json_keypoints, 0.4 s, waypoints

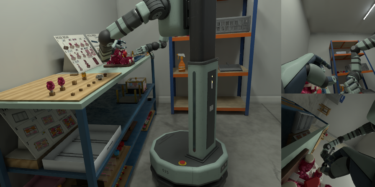R 488 -41 866, 68 67 -30, -65 74 19, 3, tips 13 29 104, 13 52 105, 6 37 56, -8 35 50. L 485 55 946, -32 -93 -21, -49 35 -80, 13, tips 12 -21 104, 13 -58 105, 5 -36 62, -8 -34 55. Base. Camera -673 1115 1026, 67 -69 -28, -73 -68 -7
{"right": {"points": [406.6, -122.1, 901.8, 495.4, -49.9, 864.0, 480.4, -32.8, 868.4], "thumb": [12.7, 28.7, 104.4], "index": [12.9, 52.1, 105.1], "middle": [5.6, 36.7, 56.3], "ring": [-8.2, 35.0, 49.8]}, "left": {"points": [523.2, 166.3, 971.1, 477.1, 60.9, 933.0, 493.3, 49.5, 959.4], "thumb": [12.3, -21.2, 104.1], "index": [12.9, -57.5, 105.1], "middle": [5.2, -36.2, 62.3], "ring": [-8.2, -34.0, 55.3]}, "base": [0.0, 0.0, 0.000]}

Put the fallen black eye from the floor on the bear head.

{"right": {"points": [412.3, -128.2, 923.3, 480.3, -34.1, 891.1, 465.0, -22.7, 898.5], "thumb": [12.9, 35.0, 103.0], "index": [13.8, 45.9, 103.5], "middle": [5.5, 36.7, 56.1], "ring": [-8.2, 34.5, 50.1]}, "left": {"points": [520.5, 159.6, 968.6, 474.3, 54.3, 930.4, 490.6, 42.8, 957.0], "thumb": [12.2, -21.4, 104.0], "index": [12.4, -57.0, 105.1], "ring": [-8.2, -34.2, 55.1]}, "base": [-0.1, 0.0, 0.000]}
